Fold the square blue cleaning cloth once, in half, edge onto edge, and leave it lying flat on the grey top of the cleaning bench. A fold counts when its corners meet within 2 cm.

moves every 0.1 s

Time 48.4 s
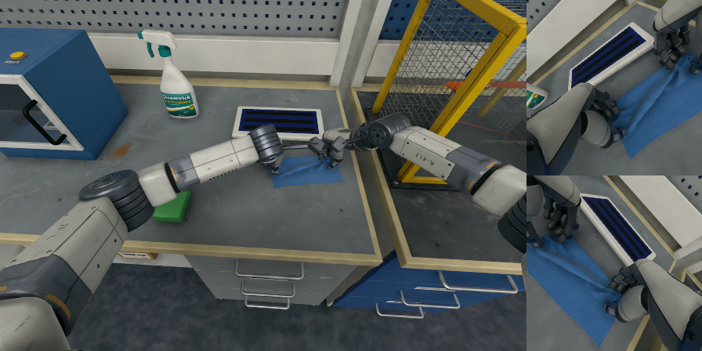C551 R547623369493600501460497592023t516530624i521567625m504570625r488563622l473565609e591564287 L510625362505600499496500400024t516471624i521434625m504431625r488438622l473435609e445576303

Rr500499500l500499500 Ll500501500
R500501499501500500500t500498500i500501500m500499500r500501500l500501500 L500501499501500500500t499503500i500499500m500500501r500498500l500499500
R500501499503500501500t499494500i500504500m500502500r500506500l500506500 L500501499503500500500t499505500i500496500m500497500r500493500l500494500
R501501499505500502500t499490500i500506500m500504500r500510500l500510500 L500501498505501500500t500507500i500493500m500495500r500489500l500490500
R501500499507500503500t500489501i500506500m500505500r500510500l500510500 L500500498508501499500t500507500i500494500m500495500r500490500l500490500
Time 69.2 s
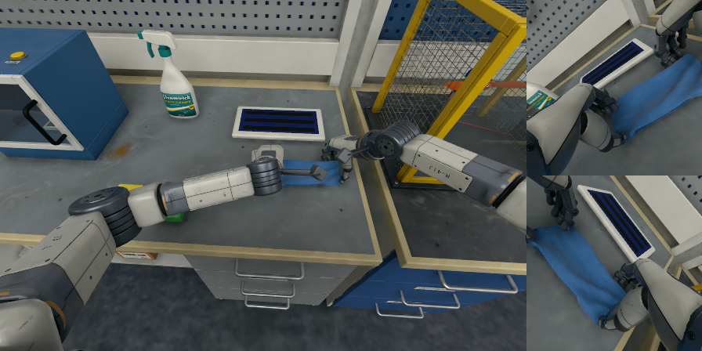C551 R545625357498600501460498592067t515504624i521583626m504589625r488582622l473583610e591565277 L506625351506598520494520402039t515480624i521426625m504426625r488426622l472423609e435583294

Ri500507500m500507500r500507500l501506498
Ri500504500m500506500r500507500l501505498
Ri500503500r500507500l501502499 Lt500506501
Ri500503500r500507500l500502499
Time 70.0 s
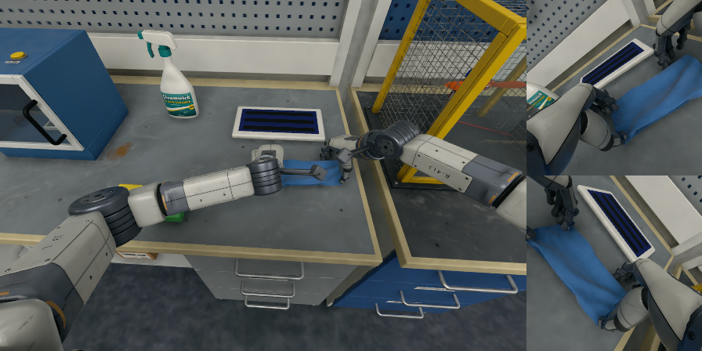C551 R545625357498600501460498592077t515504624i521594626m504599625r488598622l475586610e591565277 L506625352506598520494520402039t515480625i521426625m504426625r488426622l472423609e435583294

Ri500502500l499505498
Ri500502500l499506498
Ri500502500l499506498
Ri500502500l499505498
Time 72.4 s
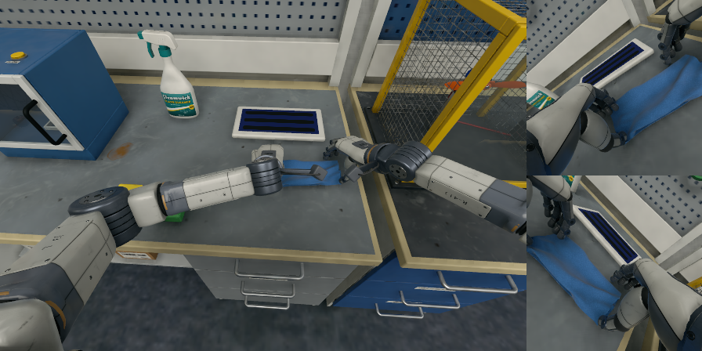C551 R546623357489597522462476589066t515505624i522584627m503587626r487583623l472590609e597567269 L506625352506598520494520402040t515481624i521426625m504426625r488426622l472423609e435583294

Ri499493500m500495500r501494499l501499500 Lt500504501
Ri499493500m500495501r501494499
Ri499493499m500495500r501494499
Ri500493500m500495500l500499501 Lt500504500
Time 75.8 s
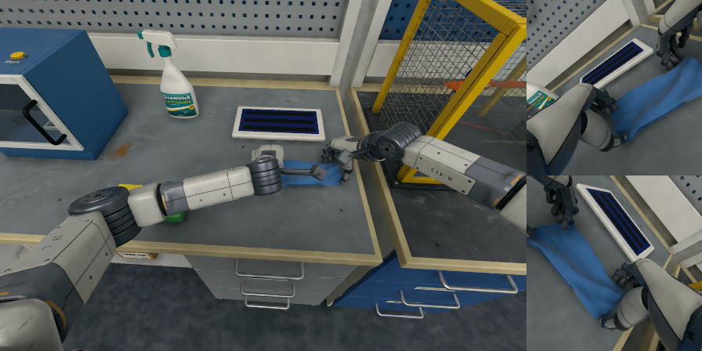C551 R546625356498600501461498592067t515506624i521588625m504588625r488588622l473589609e592565276 L506625351506598519494520402040t515481624i521426625m504426625r488426622l472423609e435583294

R501489499503500501500 L499492500500502500500t500503500
R500483498503501502500t500501500 L498487500501502500500t500501500
R500480498504501502500 L497484498501502500500t499498500
R501480497504500502500 L496483497500503500500
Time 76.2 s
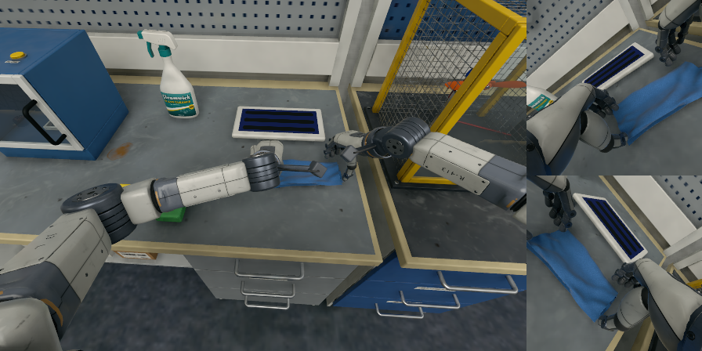C551 R551617360496600506462493592068t515505624i521588625m504588625r488588622l473589609e600561278 L510618355506598520491520403042t516483625i521426625m504426625r488426622l472423609e438580299

R502481493504500502500 L494482496500504500500
R503482491505501502500 L492484494500504500500t500499500
R504485489505501502500 L490486492500503500500
R505488488504500502500 L489489491500503500500
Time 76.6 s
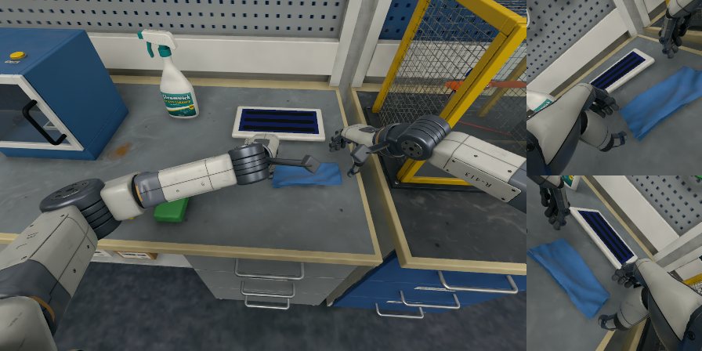C551 R552609357494599514463485592068t515505624i521588625m504588625r488588622l473589609e604558272 L507611353508598519486520403040t515481625i521426625m504426625r488426622l472423609e433577299

R505491488503500502500 L489491492500503500500
R505494489503500502500 L490492492
R503497491 L492494494500502500500e489493498
R503498494501500501500 L494497496
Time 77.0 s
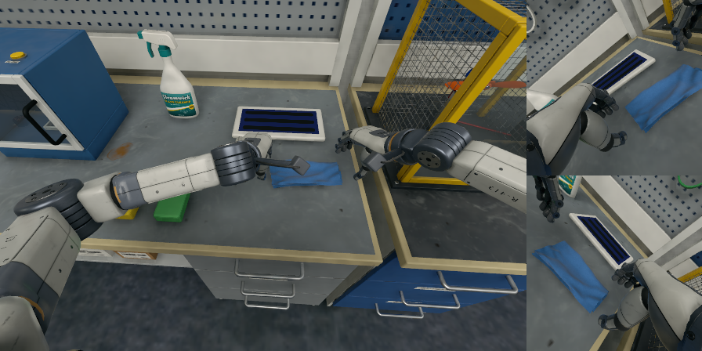C551 R554606352491598518464480591068t515505624i521588625m504588625r488588622l473589609e608557266 L502608349508598519482521404040t515481625i521426625m504426625r488426622l472423609e427575298

hold
hold
L500501500
hold
Rt500507500i500494500m500494500r500494500l500496500
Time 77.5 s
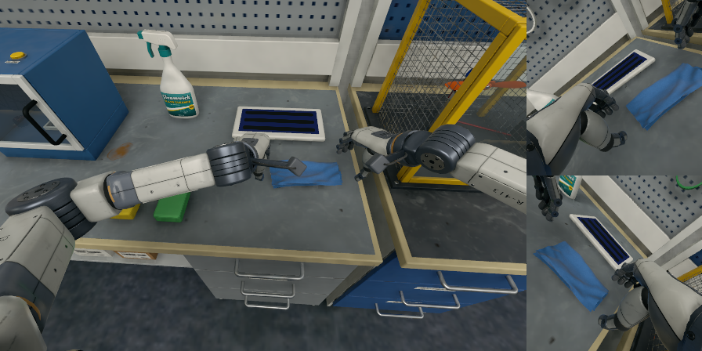C551 R555606351491598518464480591067t515506624i521588625m504588625r488588622l473589609e608557265 L501608349508598519482521404040t515481625i521426625m504426625r488426622l472423609e426574297

R500501502500501499500t500503500i500499500m500499500l500496500
R499502504499502499500t500507500i500497500m500498500r500495500l500496499
R499504506498503498500t500505500i500495500m500495500r500495500l499497498
R499506508497505497500i500495500m500495500r500495500l499496498
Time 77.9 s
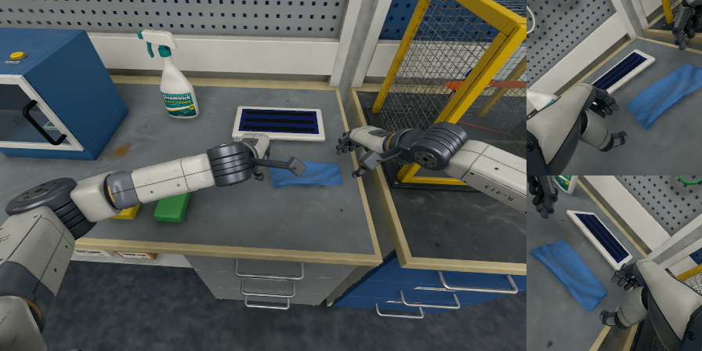C551 R555607353493598517466482592056t515512624i521583625m504584625r488581622l473581610e607557267 L501608349508598519482520404040t515481625i521426625m504426625r488426622l472423609e426574297

R498508510497506497500t500504500i500495500m500495500
R498510511496506497500t499500500i500499500m500500501l500499500
R499512511496506496500t500506500i500497500m500499500
R499513509496507495500t500502500m500497500
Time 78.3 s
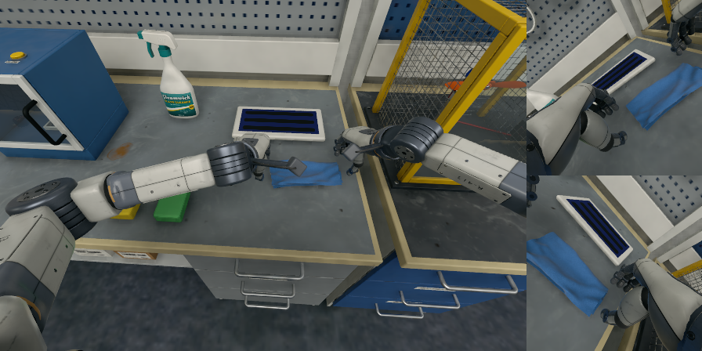C551 R554612358500599511475490596047t515517624i521578626m504580626r488578622l472579609e603560274 L501608349508598519482520404040t515481625i521426625m504426625r488426622l472423609e426574297

R499514507495507496500t500505500i500497500m500497500
R499514506496507496500t500499500i500499500m500497500
R500513504497506496500m500499500
R500512501497505497500
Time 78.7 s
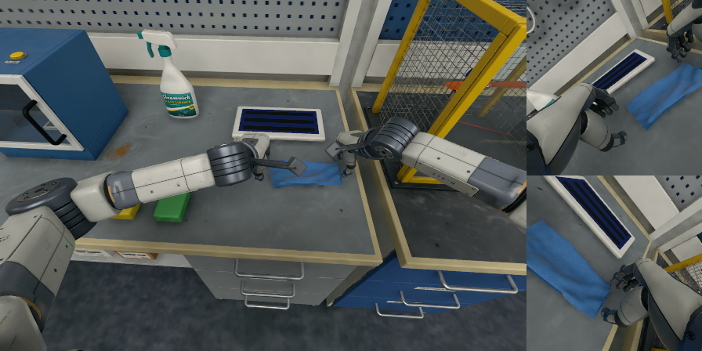C551 R554618360506600504484497599045t515517624i521577626m504577626r488578622l472579609e598562279 L501608349508598519482521404040t515481625i521426625m504426625r488426622l472423609e426574297

R500509500498504498500
R499506501499502499500
R500503500499501499500
hold
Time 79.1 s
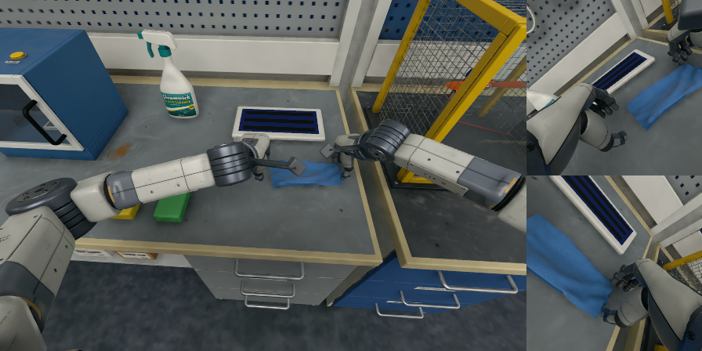C551 R554620360508600502487499599045t515517624i521577626m504577626r488578622l472579609e597563281 L502608349508598519482521404040t515481625i521426625m504426625r488426622l472423609e426574297

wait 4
R500499500
hold
hold
hold
Rm500503500r500505500l503498501
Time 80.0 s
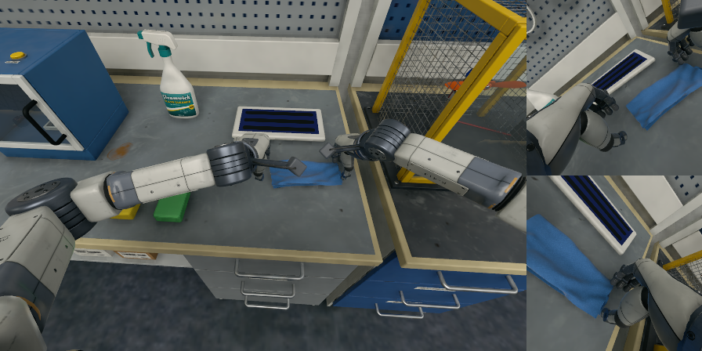C551 R554620360508600502487499599045t515517624i521577626m504577626r488578622l472579609e597563281 L501608349508598519482521404040t515481625i521426625m504426625r488426622l472423609e426574297

hold
Rm500503500r500505500
Rl500501500
Rl499502500
hold
Rl500502500
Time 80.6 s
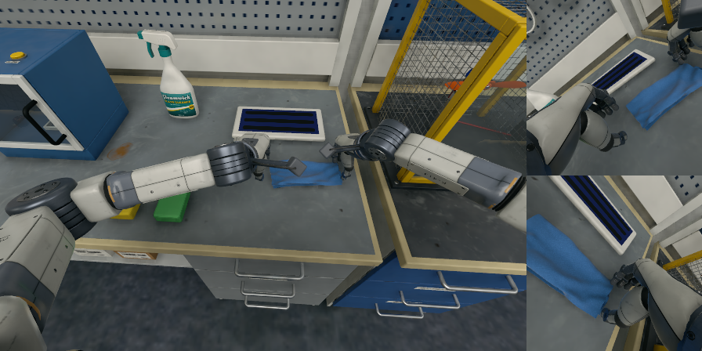C551 R554620360508600502487499599047t515517624i521577626m504580626r488583622l474580610e597563281 L501608349508598519482521404040t515481625i521426625m504426625r488426622l472423609e426574297

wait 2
R499502500l500501500
R499506500
R499508500l500501500
R500508500l500501500
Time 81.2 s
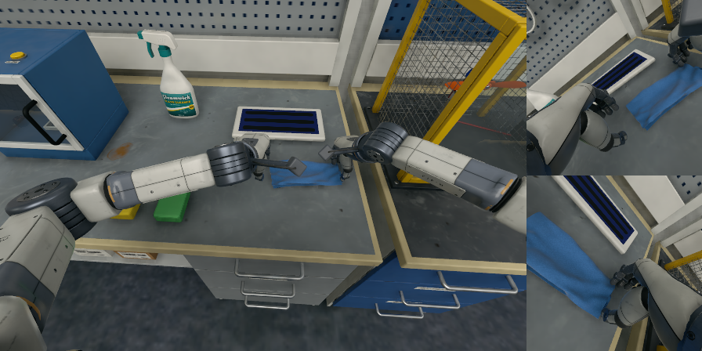C551 R554622360508600502487499599047t515517624i521577626m504580626r488583622l474581610e596564281 L501608349508598519482521404040t515481625i521426625m504426625r488426622l472423609e426574297

R500507500
R500506500l500501500
R500505500
Rl500501500
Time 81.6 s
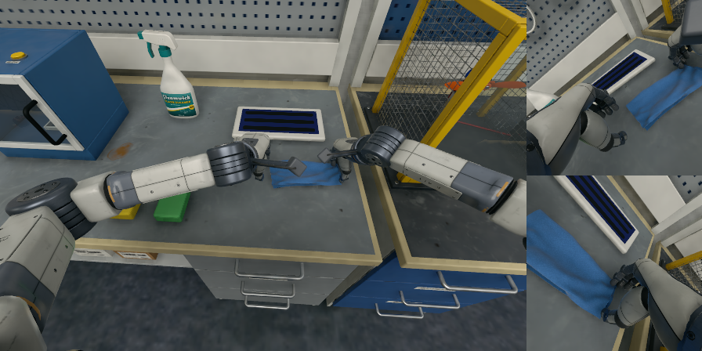C551 R549625356508600503487498599046t515517624i521575625m504580626r488583622l474582610e591566277 L497610344508598519482521404040t515481625i521426625m504426625r488426622l472423609e421576292

R500503499i500501500l499501500
hold
Rl500501500
hold
Rl500501500
Rl500502500
hold
Rl499502500
Rl499503499
hold
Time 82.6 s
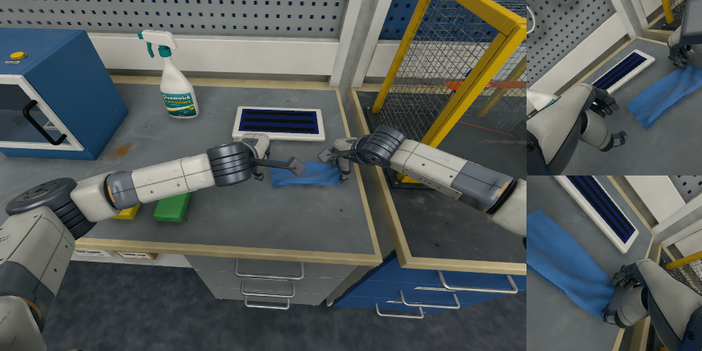C551 R554623360508600503487498599046t515517624i521575625m504580626r488583622l473587610e596564281 L501608349508598519482521404040t515481625i521426625m504426625r488426622l472423609e426574297

R501503499500500500500l500502499
Rl500502499
hold
hold
Rl499502500
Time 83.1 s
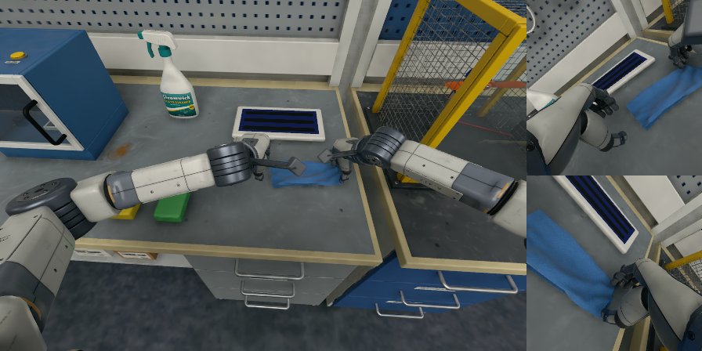C551 R554623360508600504487497599046t515517624i521575625m504580626r488583622l474585610e596565281 L502608349508598519482521404040t515481625i521426625m504426625r488426622l472423609e426574297

hold
hold
Rt498488500l500502499
Rl500503499
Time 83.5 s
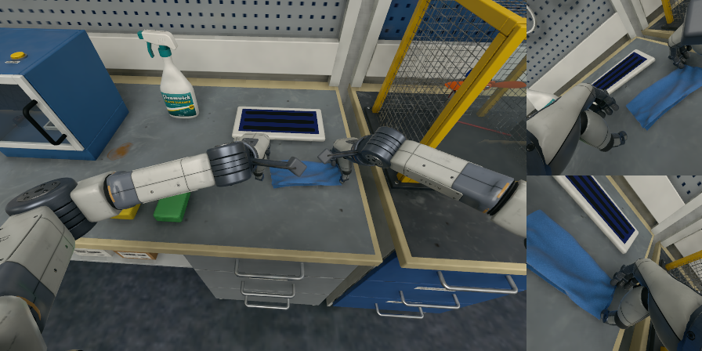C551 R554623360508600504487497599052t514511625i521575625m504580626r488583622l473587610e596565281 L502608349508598519482521404040t515481625i521426625m504426625r488426622l472423609e426574297

Rt498489500
Rt499493500
Rt499495500
Rt499496500
hold
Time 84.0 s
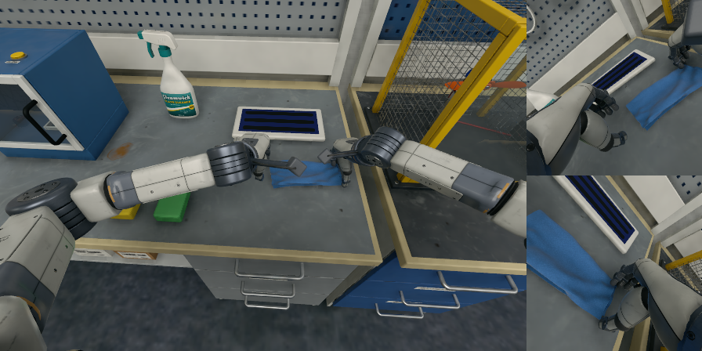C551 R554623360508600504487497599063t512500624i521575625m504580626r488583622l473590609e596565281 L502608349508598519482521404040t515481625i521426625m504426625r488426622l472423609e426574297

hold
hold
R501498500
R501496500498499500500
R500501500500500500500
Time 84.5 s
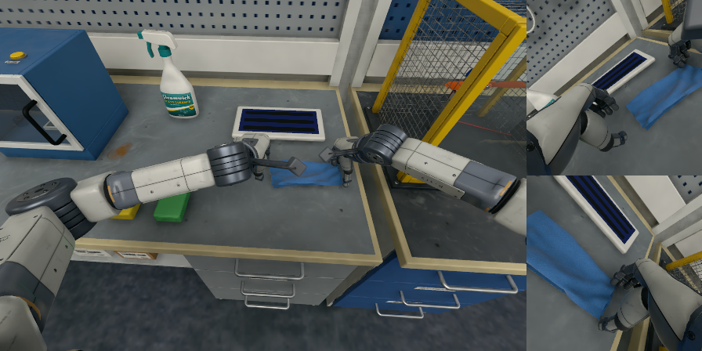C551 R554622360508600502487499599063t512500624i521576625m504580626r488583622l473590609e596564281 L501608349508598519482520404040t515481625i521426625m504426625r488426622l472423609e426574297

hold
R499502500
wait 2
Rt502508500i500505500r500501500
Rt502511501
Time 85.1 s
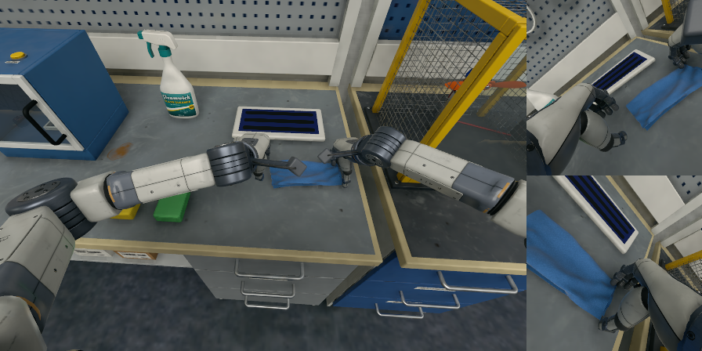C551 R554623360508600504487498599062t512501625i521576625m504580626r488584622l473590609e596564281 L501608349508598519482521404040t515481625i521426625m504426625r488426622l472423609e426574297

Rt502511500
Rt501508500
hold
hold
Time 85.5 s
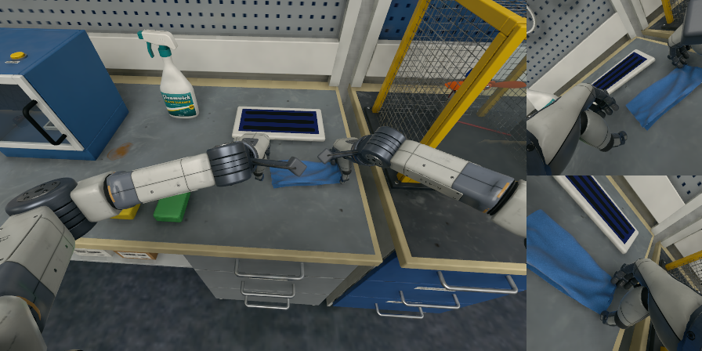C551 R554623360508600503487498599052t514513625i521580625m504580626r488584622l473590609e596564281 L501608349508598519482521404040t515481625i521426625m504426625r488426622l472423609e426574297

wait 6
R501501500
hold
hold
hold
R498501497498499501500
R496500494497497501500
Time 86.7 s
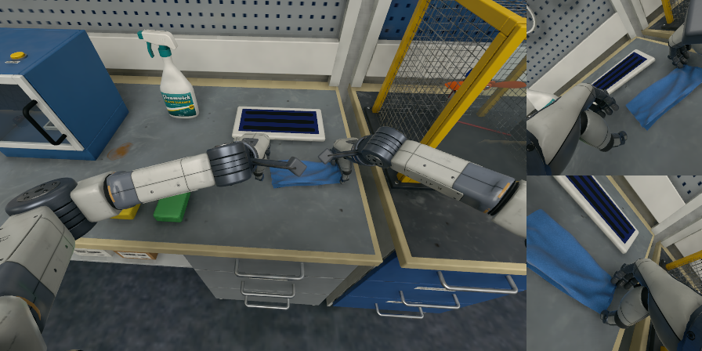C551 R554623360508600503487498599051t514514625i521580625m504580626r488584622l473590609e596564281 L502608349508598519482521404040t515481625i521426625m504426625r488426622l472423609e426574297

R496501492496496501500
R497502493496497501500
R498504496496497501500
R499506498496497501500t500501500
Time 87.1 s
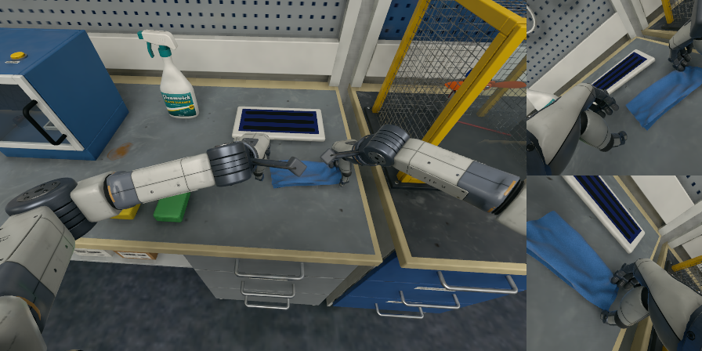C551 R552623357506600499482502598053t514514625i520582625m504581625r488584622l473590609e597564280 L501608349508598519482521404040t515481625i521426625m504426625r488426622l472423609e426574297

R500500500500500500500
hold
hold
hold
hold
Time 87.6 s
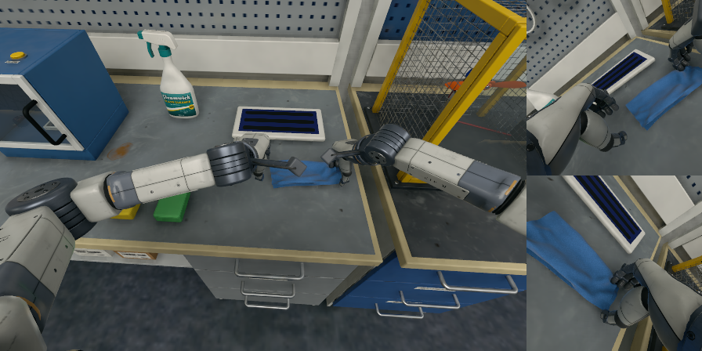C551 R552623357506600499482502598052t514514625i521582625m504581625r488584622l473590609e597564280 L501608349508598519482520404040t515481625i521426625m504426625r488426622l472423609e426574297

hold
R500502500
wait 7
R500502501
R500501502
R500501503
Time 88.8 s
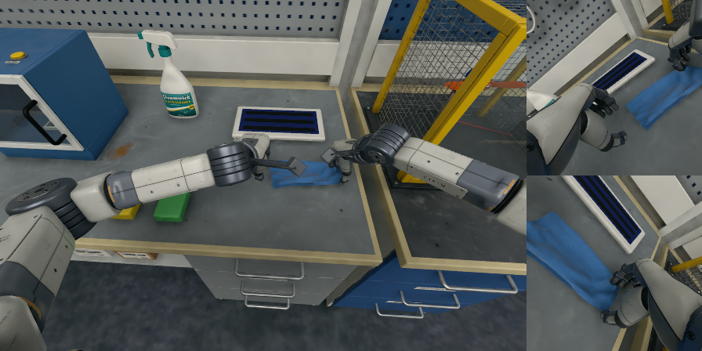C551 R552623358506600499482502598051t514514625i521580625m504580625r488584622l473590609e597564281 L502608349508598519482521404040t515481625i521426625m504426625r488426622l472423609e426574297

R500501505
R500501507
R500501508
R501501508
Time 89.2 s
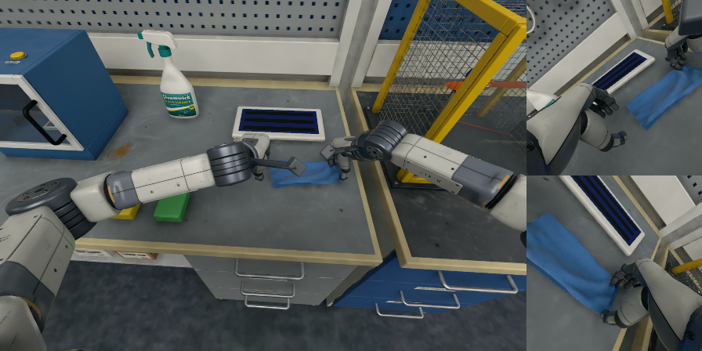C551 R552623360506600499482502598050t514514625i521579625m504580625r488584622l473590609e595564282 L501608349508598519482521404040t515481625i521426625m504426625r488426622l472423609e426574297

R501501507
R500501507
R500500506
R500500504
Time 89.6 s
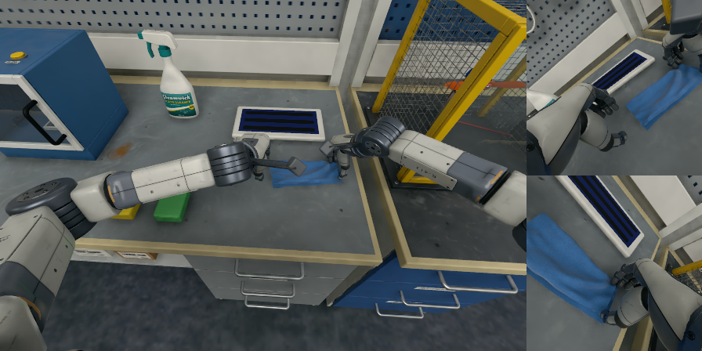C551 R553623363506600499482502598050t514514625i521579625m504580625r488584622l473590609e594564284 L501608349508598519482521404040t515481625i521426625m504426625r488426622l472423609e426574297

R500501503
hold
hold
R500500500499500499500
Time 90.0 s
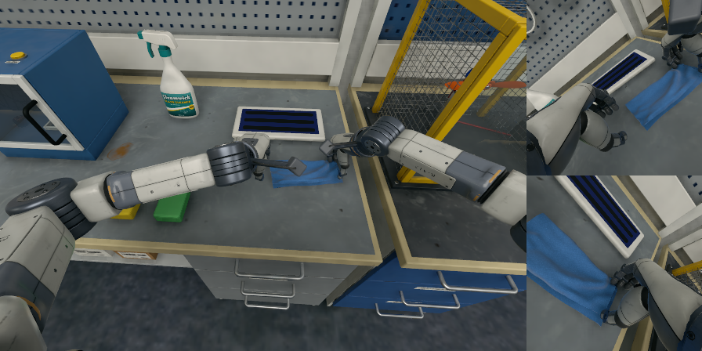C551 R553623364506600499482502598050t514514625i521579625m504580625r488584622l473590609e593564284 L502608349508598519482521404040t515481625i521426625m504426625r488426622l472423609e426574297

R500500500497501498500
R499500501497501498500
R499500501497501498500
R500500500498501499500
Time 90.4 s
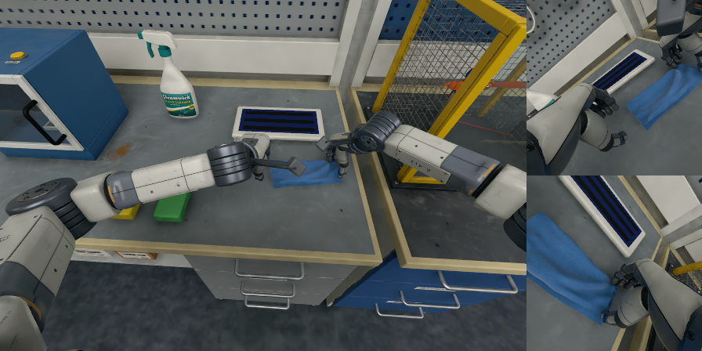C551 R552623364508600495483506598050t514514625i521579625m504580625r488584622l473590609e592563286 L501608349508598519482521404040t515481625i521426625m504426625r488426622l472423609e426574297

R500500500500500500500
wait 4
Rt500498500
Rt500495500
hold
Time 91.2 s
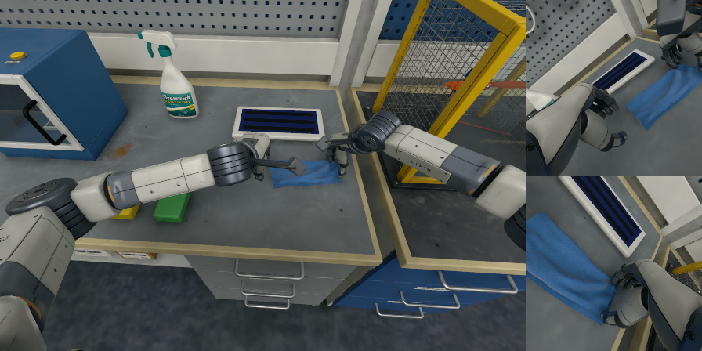C551 R552623364508600495483506598052t514513625i521579625m504580625r488584622l473590609e592563286 L501608349508598519482521404040t515481625i521426625m504426625r488426622l472423609e426574297

hold
hold
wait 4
R500501500501500500500
R500502500502500500500
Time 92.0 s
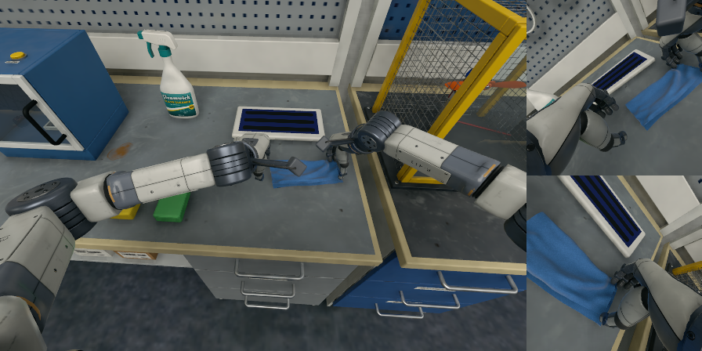C551 R552623364508600496483506598055t514510625i521579625m504580625r488584622l473590609e592563286 L501608349508598519482521404040t515481625i521426625m504426625r488426622l472423609e426574297

R500503499503500501500
R500504499505500501500
R500503499505501501500
R500503499503501500500
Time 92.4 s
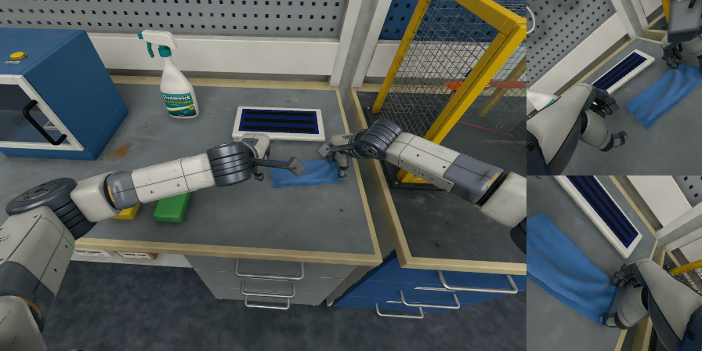C551 R547625359507600502483499599055t514510625i521579625m504580625r488584622l473590609e589566279 L497610344508598519482521404040t515481625i521426625m504426625r488426622l472423609e421576292

R500502499502500500500
hold
hold
hold
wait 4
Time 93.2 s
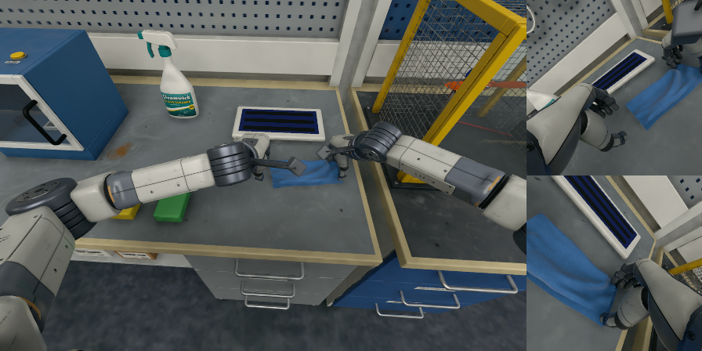C551 R552623364507600504484497599055t514510625i521580625m504580625r488584622l473590609e594565283 L501608349508598519482521404040t515481625i521426625m504426625r488426622l472423609e426574297

R501503500499500500500
hold
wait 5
Rt499497501
Rt499498501
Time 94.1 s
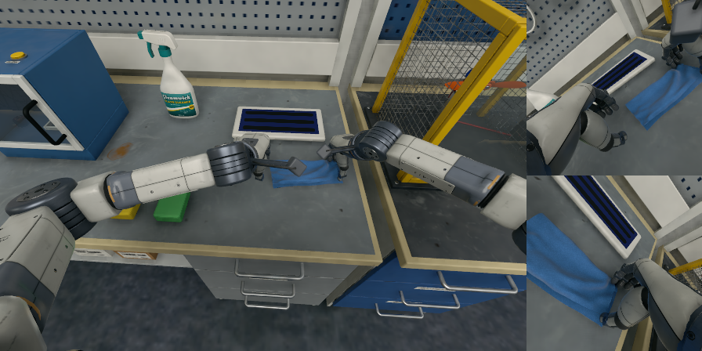C551 R552623364507600503483498599056t514510625i521580625m504580625r488584622l473590609e594564283 L502608349508598519482521404040t515481625i521426625m504426625r488426622l472423609e426574297

Rt499497501
Rt499494500
Rt499493500
Rt498492500
Rt498492500
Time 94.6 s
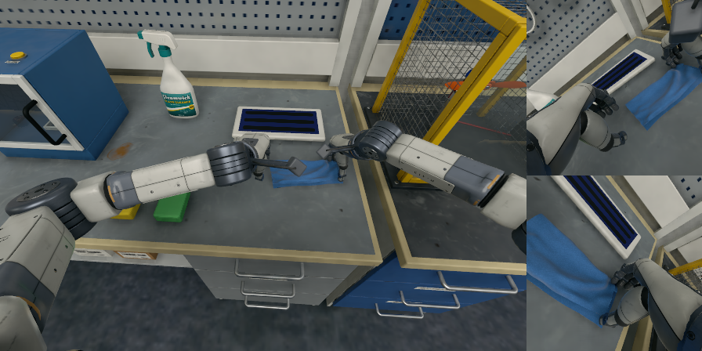C551 R552623364507600503483498599059t513506626i521580625m504580625r488584622l473590609e594564283 L502608349508598519482521404040t515481625i521426625m504426625r488426622l472423609e426574297

Rt498491499
Rt498487498
Rt499488497
hold
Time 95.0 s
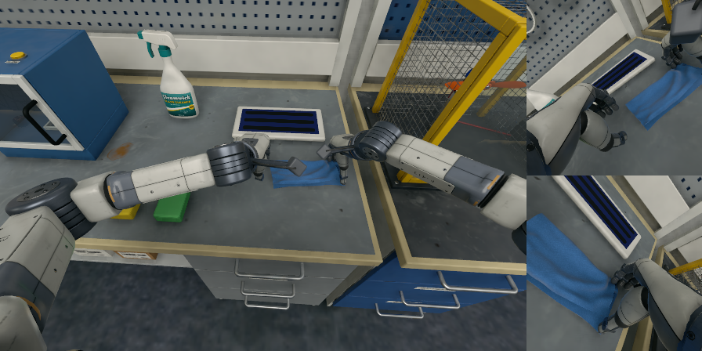C551 R552623364507600503483498599071t511494624i521581625m504581626r488584622l473590609e594565283 L501608349508598519482521404040t515481625i521426625m504426625r488426622l472423609e426574297

hold
hold
R500501500498500500500
R500501500495500499500
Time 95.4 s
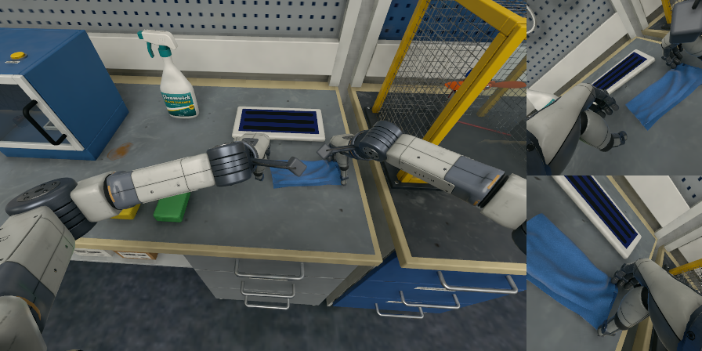C551 R552623364507600502483499599074t511492624i521581625m504581626r488584622l473590609e594564283 L502608349508598519482521404040t515481625i521426625m504426625r488426622l472423609e426574297

R501501501493500498500
R500500501492500498500
R500500500492500499500
R500500500500500500500
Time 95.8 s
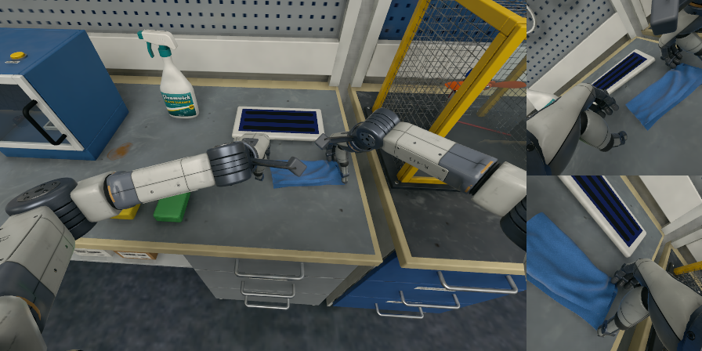C551 R552623364509599493483508598074t511492624i521581625m504581626r488584622l473590609e591563287 L501608349508598519482521404040t515481625i521426625m504426625r488426622l472423609e426574297

hold
hold
hold
hold
R500501500499500500500
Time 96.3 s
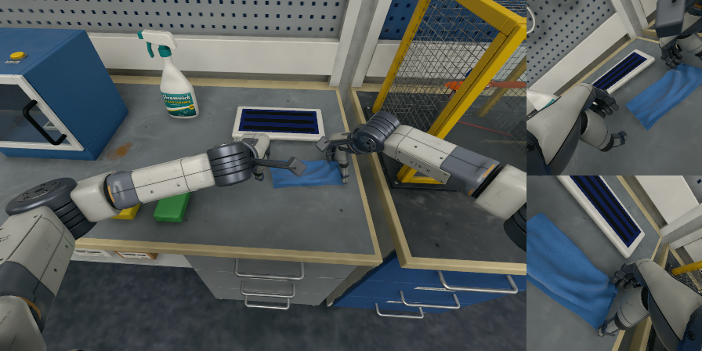C551 R552623364508600496483506598074t511492624i521581625m504581626r488584622l473590609e592563286 L502608349508598519482521404040t515481625i521426625m504426625r488426622l472423609e426574297

R500501501498500500500
R500500501497500500500
R500500500497500500500
R500500500497500500500
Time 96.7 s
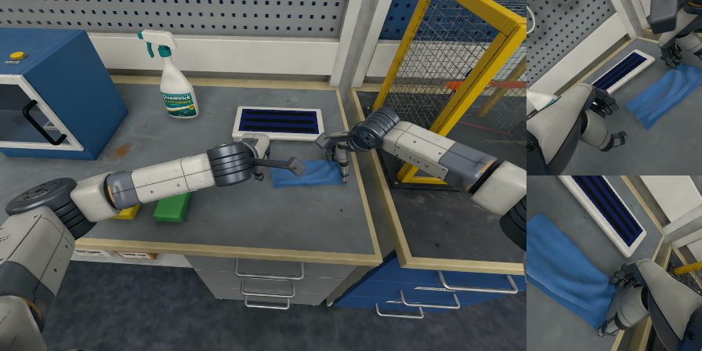C551 R552623364508599492483509598074t511492624i521581625m504581626r488584622l473590609e591563287 L501608349508598519482521404040t515481625i521426625m504426625r488426622l472423609e426574297

R500500501
R500500500
R500500500499500500500
hold
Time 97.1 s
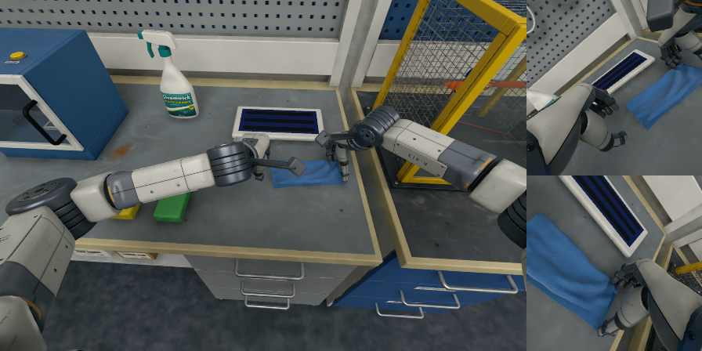C551 R552622364508599491483511598074t511492624i521581625m504581626r488584622l473590609e590562287 L501608349508598519482521404040t515481625i521426625m504426625r488426622l472423609e426574297

hold
Rt501504501
Rt502511502
Rt502514502
Rt502513502
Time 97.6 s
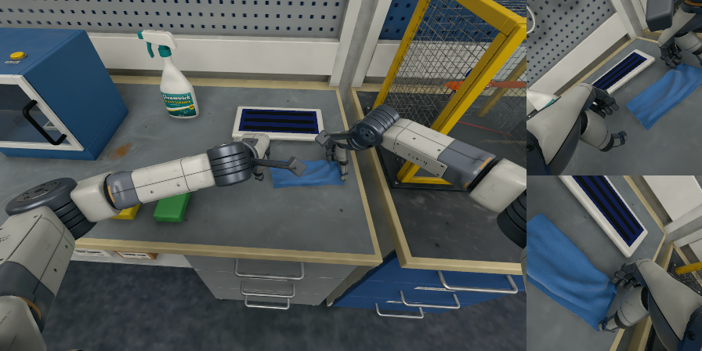C551 R552622364508599490483511598064t512501625i521581625m504581626r488584622l473590609e590562288 L501608349508598519482521404040t515481625i521426625m504426625r488426622l472423609e426574297

Rt502510501
Rt502508500
Rt501506500
Rt501505499
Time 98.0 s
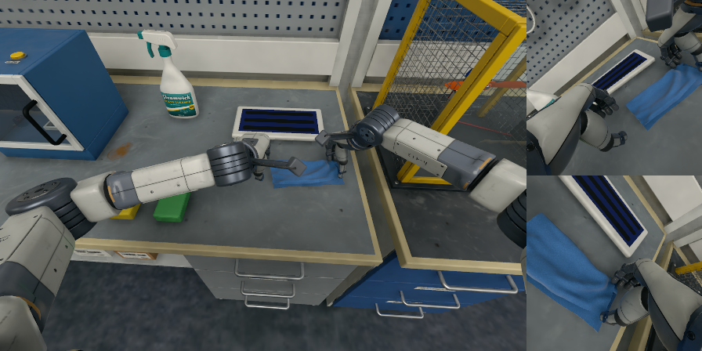C551 R552622364508599490483511598052t514513626i521581625m504581626r488584622l473590609e590562288 L501608349508598519482521404040t515481625i521426625m504426625r488426622l472423609e426574297

Rt501505499
Rt501504499
Rt501505499
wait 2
R501501499502500500500t500501500
